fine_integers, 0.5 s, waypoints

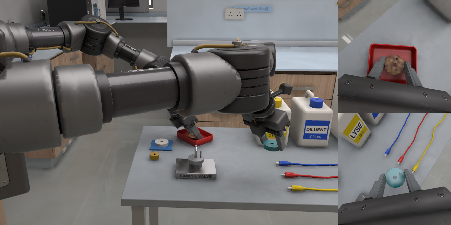R 757 -114 127, 51 11 -86, 20 -98 0, 46. L 734 229 21, 53 -2 -85, -4 -100 0, 47. Camera 89 -722 537, 46 81 -35, 87 -49 0
75669,-11416,12731,-29570,-3037,-8242,4638,73439,22942,2119,30113,-593,8635,4710

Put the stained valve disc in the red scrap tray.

75643,-11432,12772,-29566,-3036,-8249,3656,73456,22968,2544,30108,-592,8645,6210
